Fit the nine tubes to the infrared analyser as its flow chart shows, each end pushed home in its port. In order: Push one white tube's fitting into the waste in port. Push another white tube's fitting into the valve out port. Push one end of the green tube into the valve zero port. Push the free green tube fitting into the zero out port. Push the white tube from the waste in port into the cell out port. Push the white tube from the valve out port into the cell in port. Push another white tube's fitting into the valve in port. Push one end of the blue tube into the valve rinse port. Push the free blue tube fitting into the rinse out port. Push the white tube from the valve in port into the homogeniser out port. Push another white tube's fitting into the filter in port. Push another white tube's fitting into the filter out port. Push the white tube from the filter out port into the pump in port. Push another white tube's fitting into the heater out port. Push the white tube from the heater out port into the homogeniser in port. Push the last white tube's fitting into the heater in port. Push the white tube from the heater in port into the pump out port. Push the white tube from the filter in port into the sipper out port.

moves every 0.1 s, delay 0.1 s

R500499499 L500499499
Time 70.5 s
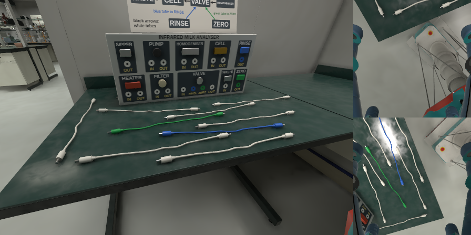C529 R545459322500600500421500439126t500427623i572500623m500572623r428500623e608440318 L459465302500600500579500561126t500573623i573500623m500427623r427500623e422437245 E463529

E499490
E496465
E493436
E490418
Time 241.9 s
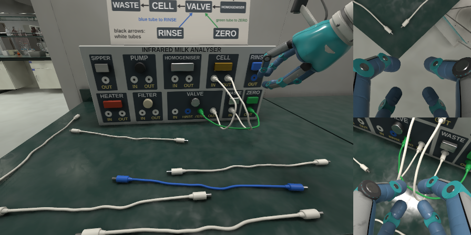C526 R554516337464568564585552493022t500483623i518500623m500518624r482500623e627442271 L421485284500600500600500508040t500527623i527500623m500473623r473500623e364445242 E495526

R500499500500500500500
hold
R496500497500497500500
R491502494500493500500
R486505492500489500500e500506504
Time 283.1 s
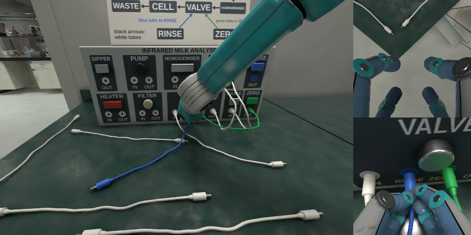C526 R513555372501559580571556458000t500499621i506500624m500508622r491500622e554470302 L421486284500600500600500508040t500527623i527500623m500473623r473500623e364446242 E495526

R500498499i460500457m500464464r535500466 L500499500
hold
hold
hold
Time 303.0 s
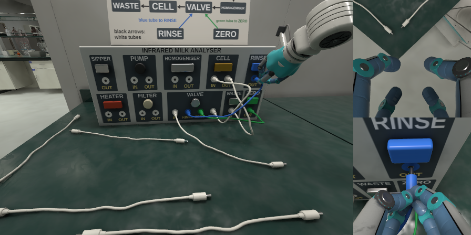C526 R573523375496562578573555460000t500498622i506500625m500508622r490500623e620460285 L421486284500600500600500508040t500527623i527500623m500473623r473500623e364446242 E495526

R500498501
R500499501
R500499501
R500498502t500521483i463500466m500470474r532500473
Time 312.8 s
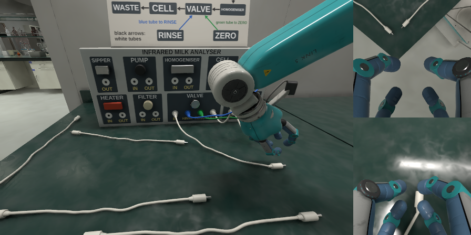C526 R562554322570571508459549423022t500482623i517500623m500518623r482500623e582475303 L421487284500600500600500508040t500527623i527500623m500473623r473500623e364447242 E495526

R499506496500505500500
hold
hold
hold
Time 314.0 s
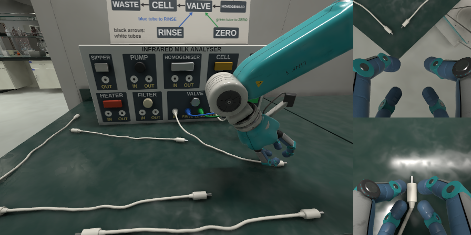C526 R561558320571571505455549426022t500482623i517500623m500518623r482500623e580477303 L421485284500600500600500508040t500527623i527500623m500473623r473500623e364446242 E495526

R499503500
R500504499
R500504499
R500504500
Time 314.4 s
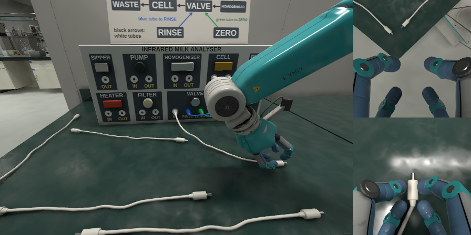C526 R561560321571571505456549425022t500482623i517500623m500518623r482500623e579479303 L421485284500600500600500508040t500527623i527500623m500473623r473500623e364446242 E495526

R500504500
R500503499
R500502499
R500502499
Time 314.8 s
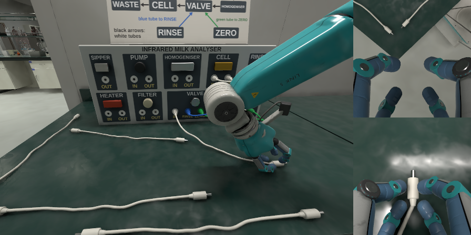C526 R561563321571571505456549425022t500482623i517500623m500518623r482500623e579481303 L421485284500600500600500508040t500527623i527500623m500473623r473500623e364446242 E495526

R500501499
R500501499
R500503499
R500498499
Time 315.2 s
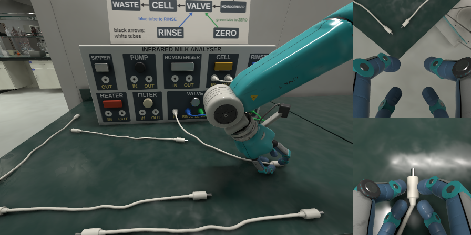C526 R561564321571571505456550425021t500482623i517500623m500516622r484500622e578482303 L421485284500600500600500508040t500527623i527500623m500473623r473500623e364446242 E495526

Rr497500501
R501498500m500502501
hold
hold
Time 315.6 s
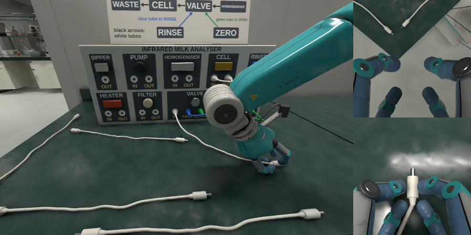C526 R561564321570571505456549425021t500482623i517500623m500517623r483500623e578481303 L421485284500600500600500508040t500527623i527500623m500473623r473500623e364446242 E495526

hold
Rt500504500i495500500m500496501r503500501
hold
Rt500505500i495500500m500495500r504500500
Rt500505500i495500500m500494499r506500500
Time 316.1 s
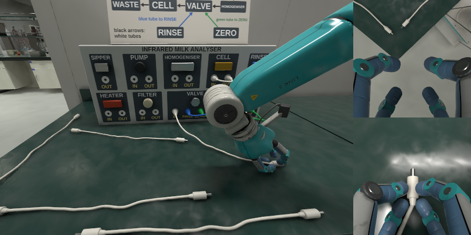C526 R561564321570571505456549425015t500486623i514500623m500514624r485500623e578481303 L421485284500600500600500508040t500527623i527500623m500473623r473500623e364446242 E495526

Rt500505500i495500500m500494499
Rt500505500i494500500m500499500
Rt500505500i494500499r500500499
Rt500505500i494500500m500500499
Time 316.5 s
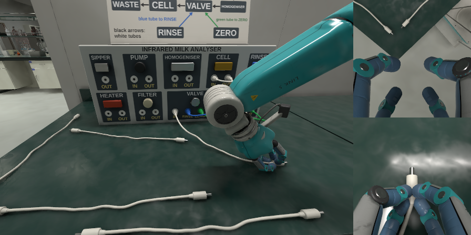C526 R561564321571571505456549425007t500492623i508500624m500512624r487500624e578481303 L421485284500600500600500508040t500527623i527500623m500473623r473500623e364446242 E495526

R500499499t500505500i493500501
Rt500503498i494500497m500493497r507500497
R500500499t500507496i488500493m500487495r513500495
R500501500t500508495i488500492
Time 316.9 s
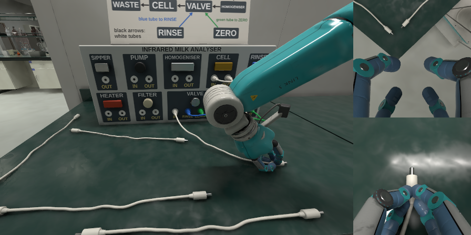C526 R561564321571571505456550425005t500493624i507500625m500511623r488500623e578481303 L421485284500600500600500508040t500527623i527500623m500473623r473500623e364446242 E495526

Ri489500493
hold
hold
hold
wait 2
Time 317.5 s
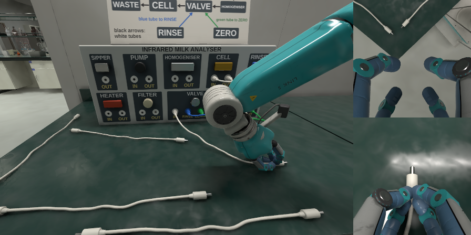C526 R561564321571571505456550425002t500494623i507500624m500510623r489500624e578482303 L421485284500600500600500508040t500527623i527500623m500473623r473500623e364446242 E495526

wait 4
R500494499
R499488499
R497483501501499500500
R495481502i488500493m500489494r511500494
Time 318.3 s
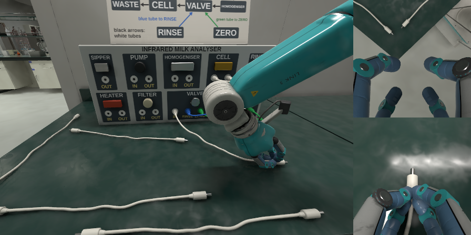C526 R560561321571571505456550425002t500494623i506500624m500509624r490500624e578480303 L421485284500600500600500508040t500527623i527500623m500473623r473500623e364446242 E495526

R491482506500499500500t500508495i487500492m500488493r513500493
R488483512500499500500t500507497i489500494m500490495r511500495
R486483514t500506497r510500495
R485483514500499500500t500507496i488500493m500489494r511500494 L500499499
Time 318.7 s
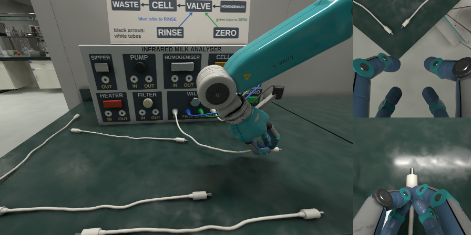C526 R555553325570571507457550425002t500494623i506500624m500509623r490500624e575475303 L421485284500600500600500508040t500527623i527500623m500473623r473500623e364446242 E495526

R485484513500498500500t500506496i489500494m500491495r510500495
R485485511501497500500
R485485509501497500500e485489500
R485484508500498500500e482484500
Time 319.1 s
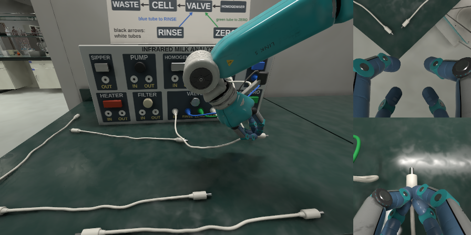C526 R549548330570571509460550424002t500494623i506500624m500509623r490500624e571473304 L421486284500600500600500508040t500527623i527500623m500473623r473500623e364446242 E495526

R486485507500498500500 Le500501500
R488487506
R491489506
R494495502500499500500
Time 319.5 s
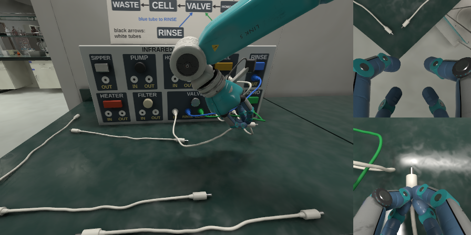C526 R543542334570571511461550423002t500494623i506500624m500509623r490500624e563468303 L421486284500600500600500508040t500527623i527500623m500473623r473500623e364446242 E495526

R496495501
hold
hold
R498495500500497500500
